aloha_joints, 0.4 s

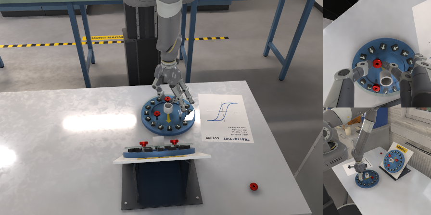R joints 4 70 8 138 25 -33 -56, 286 32 799, 0 0 -100, 65 76 0, 23, tips 0 -24 176, 30 105 172, 0 22 178, -30 94 177. Torso joints 958. Base. Camera 1176 -184 1600, -71 15 -69, 20 98 1
[0.064, 1.227, 0.141, 2.409, 0.429, -0.583, -0.980, 0.15, 0.000, -0.024, 0.176, 0.030, 0.105, 0.172, 0.000, 0.022, 0.178, -0.030, 0.094, 0.177, 0.958, 0.000, 0.000, 0.000]

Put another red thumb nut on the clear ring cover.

[0.064, 1.227, 0.141, 2.408, 0.429, -0.582, -0.980, 0.22, 0.000, -0.029, 0.176, 0.030, 0.110, 0.169, 0.000, 0.027, 0.178, -0.030, 0.100, 0.174, 0.958, 0.000, 0.000, 0.000]
